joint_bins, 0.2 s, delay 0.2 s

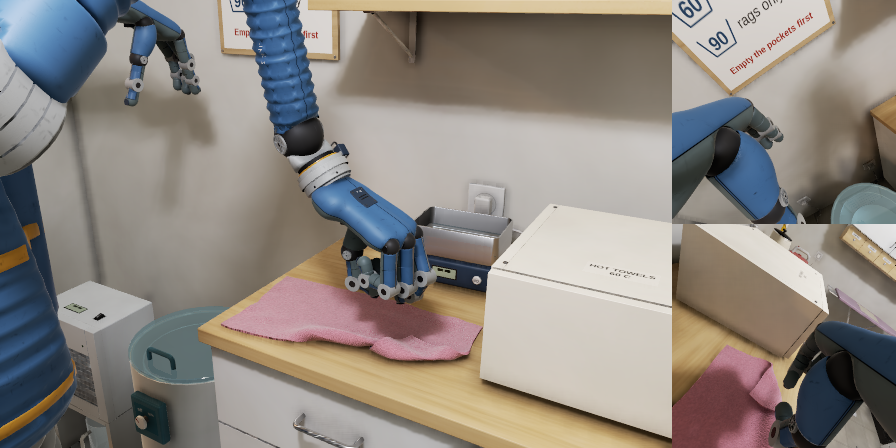R joints 131 1 -4 118 106 40 -20, 532 -484 95, 0 -6 -100, -6 -100 6, 13, tips 29 48 176, 32 103 178, 10 70 120, -18 65 107. L joints 141 33 45 108 90 51 -109, 704 192 373, 0 0 -100, -100 0 0, 154, tips 26 17 196, 37 -167 198, 7 -168 200, -22 -169 194. Torso joints 380. Camera -318 -928 600, 79 50 -36, 53 -85 -1

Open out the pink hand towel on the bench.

120 133 131 113 145 141 128 23 128 128 128 128 128 128 128 128 128 128 128 128 128 128 128 128 128 128 128 255 128 128 128 128 128 128 128 128 128 128 128 128 128
